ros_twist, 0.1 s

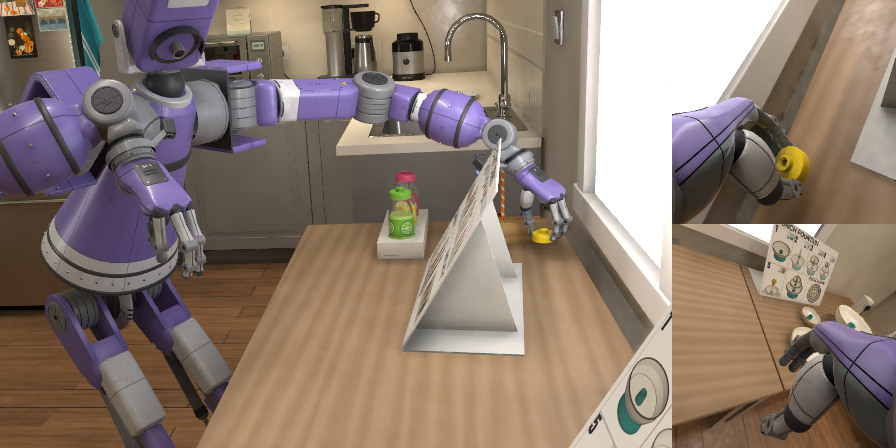R 405 -289 227, -1 0 -100, 97 -24 -1, 67, tips 15 6 125, 24 88 126, 7 88 125, -10 40 66. L 603 528 58, 2 10 -99, -98 18 0, 38, tips 16 -19 124, 24 -72 125, 5 -71 125, -11 -42 56. Base. Camera 1164 -934 548, -58 77 -28, 81 59 -6

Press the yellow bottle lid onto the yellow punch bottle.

right_twist: {linear: {x: 0.000, y: 0.000, z: 0.000}, angular: {x: 0.00, y: 0.00, z: 0.00}}
right_gripper: {position: 0.067}
right_thumb: {thumb_x: 0.000, thumb_y: 0.000, thumb_z: 0.000}
right_index: {index_x: 0.000, index_y: 0.000, index_z: 0.000}
right_middle: {middle_x: 0.000, middle_y: 0.000, middle_z: 0.000}
right_ring: {ring_x: 0.000, ring_y: 0.000, ring_z: 0.000}
left_twist: {linear: {x: 0.002, y: -0.005, z: 0.067}, angular: {x: 0.00, y: 0.00, z: 0.00}}
left_gripper: {position: 0.023}
left_thumb: {thumb_x: 0.000, thumb_y: 0.000, thumb_z: 0.000}
left_index: {index_x: 0.000, index_y: 0.000, index_z: 0.000}
left_middle: {middle_x: 0.000, middle_y: 0.000, middle_z: 0.000}
left_ring: {ring_x: 0.000, ring_y: 0.000, ring_z: 0.000}
cmd_vel: {linear: {x: 0.000, y: 0.000}, angular: {z: 0.00}}
